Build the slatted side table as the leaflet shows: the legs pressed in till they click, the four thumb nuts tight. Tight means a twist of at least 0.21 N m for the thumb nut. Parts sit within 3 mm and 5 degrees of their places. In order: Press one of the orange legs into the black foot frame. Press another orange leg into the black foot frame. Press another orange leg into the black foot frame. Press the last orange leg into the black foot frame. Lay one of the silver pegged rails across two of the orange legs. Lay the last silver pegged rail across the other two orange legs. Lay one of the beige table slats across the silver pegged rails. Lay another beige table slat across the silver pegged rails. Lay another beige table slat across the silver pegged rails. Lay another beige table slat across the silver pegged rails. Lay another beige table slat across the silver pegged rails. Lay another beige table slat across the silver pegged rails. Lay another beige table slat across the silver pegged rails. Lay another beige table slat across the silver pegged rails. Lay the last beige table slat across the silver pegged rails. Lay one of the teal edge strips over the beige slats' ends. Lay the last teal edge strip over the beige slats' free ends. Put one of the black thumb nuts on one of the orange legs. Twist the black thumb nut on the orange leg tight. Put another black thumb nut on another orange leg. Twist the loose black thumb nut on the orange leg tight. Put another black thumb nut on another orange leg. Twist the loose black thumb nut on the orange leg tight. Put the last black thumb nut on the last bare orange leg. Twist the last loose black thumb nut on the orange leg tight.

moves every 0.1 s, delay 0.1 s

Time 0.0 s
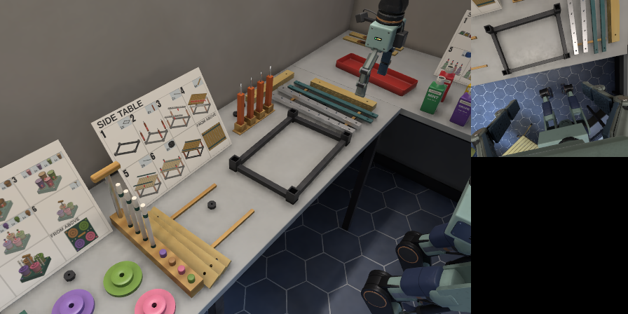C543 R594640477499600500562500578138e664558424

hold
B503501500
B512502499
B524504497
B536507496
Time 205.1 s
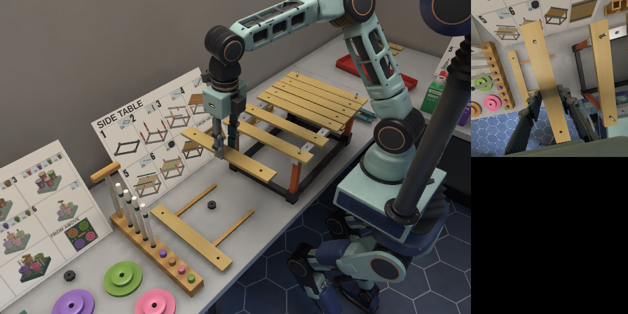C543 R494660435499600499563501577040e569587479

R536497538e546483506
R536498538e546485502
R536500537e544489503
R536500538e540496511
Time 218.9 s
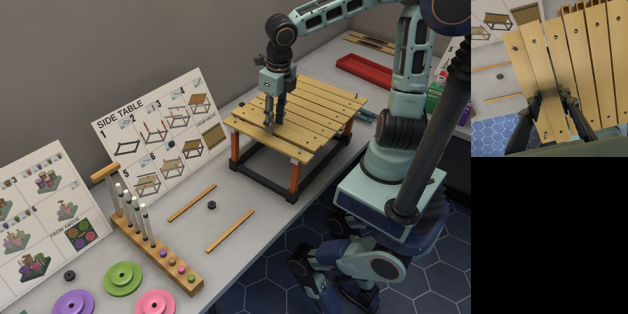C543 R527667468501600501564499577040e611577483

R500503500
hold
R500501500
hold
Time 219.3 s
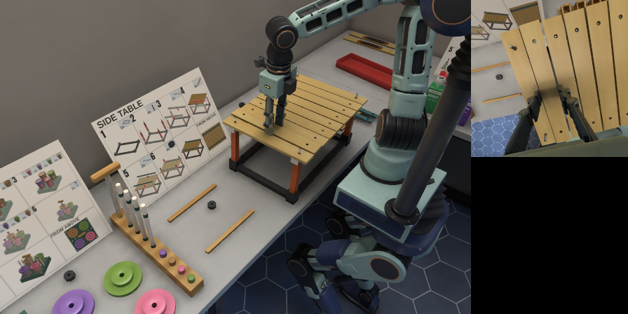C543 R527669468501600501564499577040e610577483

hold
R500501500500500500515
R500501500500500500509
hold
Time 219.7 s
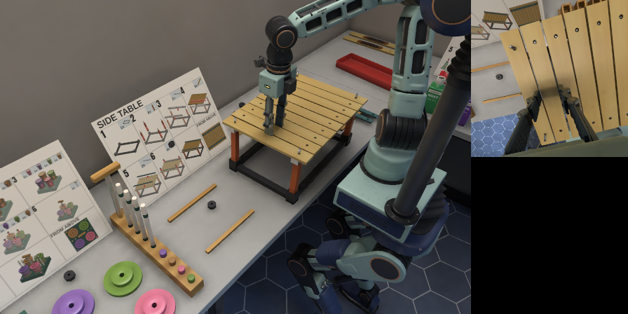C543 R527669468501600501564499577047e610577483

hold
R501497500
R501490501
R505486506
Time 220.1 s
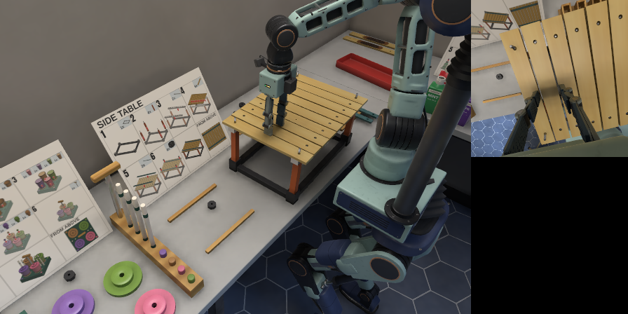C543 R527668468501600501564499577049e611577483

R512487513
R521490523500500500484
R529495532
R534498537
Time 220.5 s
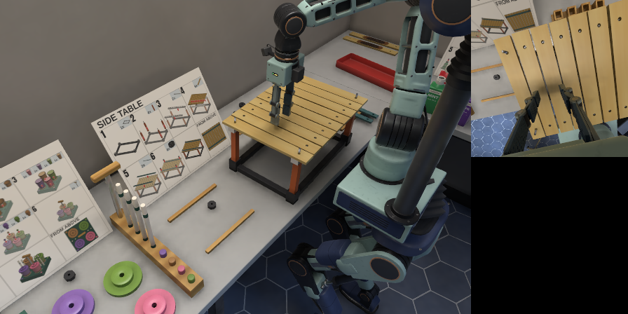C543 R536662478500600501564499577049e622581491

R535500538500501499500
R535500539
R535500539
R536501539500501499500
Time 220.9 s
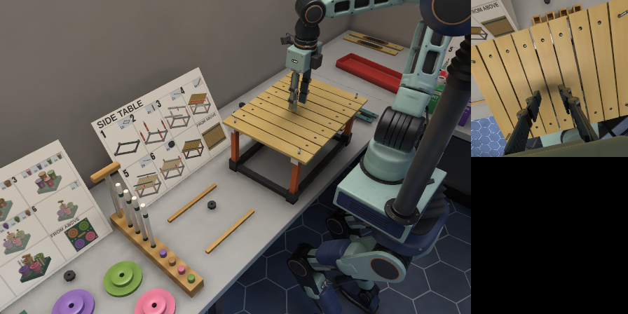C543 R549662492500600500564500576039e635587498

R536501539
R535501538
R535500538
R535501539501501499500
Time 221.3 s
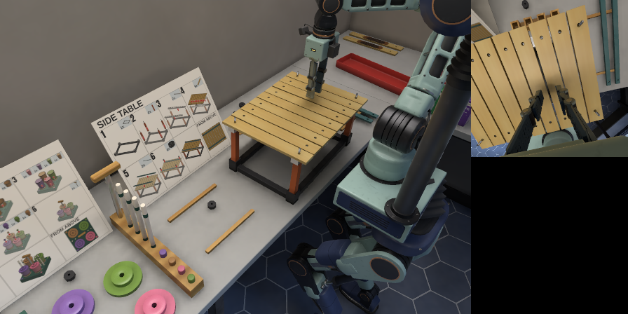C543 R566663511500600500565500576033e654598501

R536502540
R535503539
R535504538500501499500e520518500
R535505538e519518501
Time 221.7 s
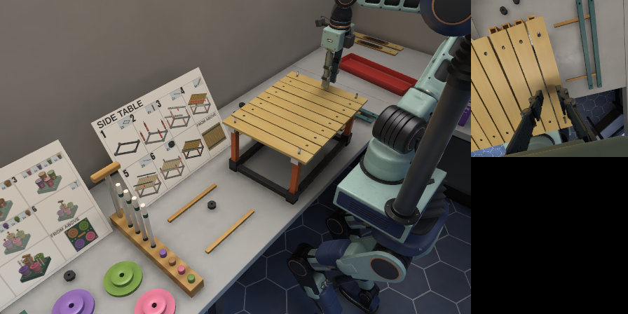C543 R580663526500600500566500575033e662603500

R535507539e516516500
R534510539e514515500
R533513538e513516501
R532519535501501500500e512517502
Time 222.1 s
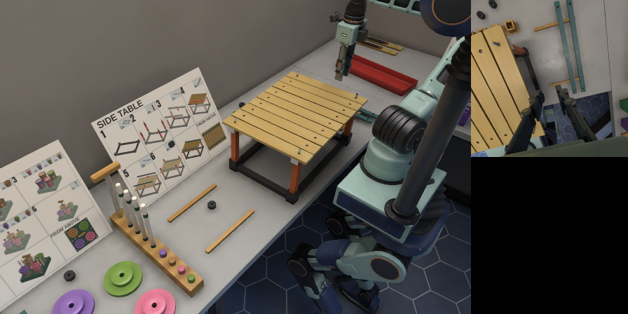C543 R595667543500600499566501575033e670612501

R529527532e512519503
R525536527e511520504
R519543521e510521505
R513547514e508522506
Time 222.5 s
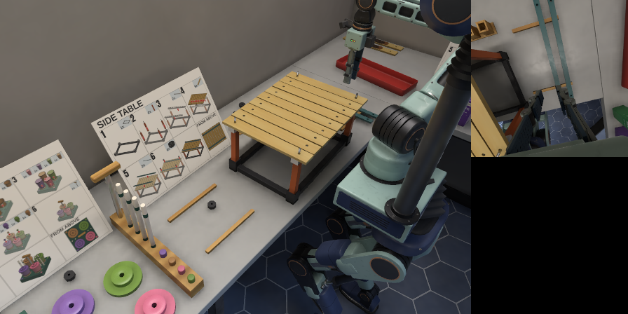C543 R608683557500600499567501574033e677623503

R508550510e508523506
R504548506e506521506
R501540502e504518505
R501531500e503514503
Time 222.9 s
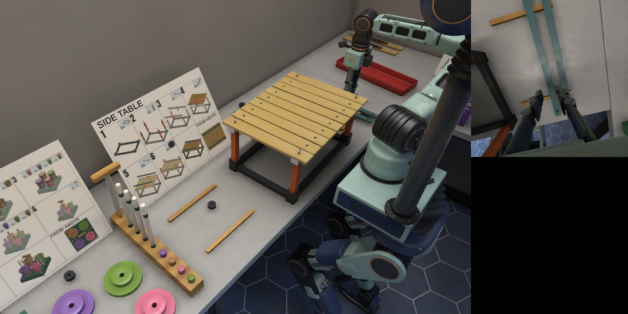C543 R610701560500600499567500574033e679630505

R500520500500500500500e502509502
R500513500e501506502
R500508500
R500504500
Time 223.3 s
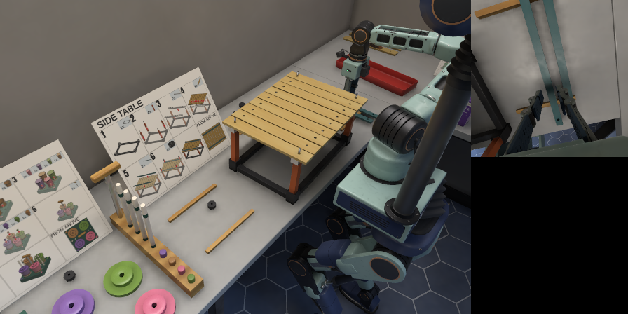C543 R610710560500600499567500574033e680635506

R500501500
hold
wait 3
R499506500
R499511501
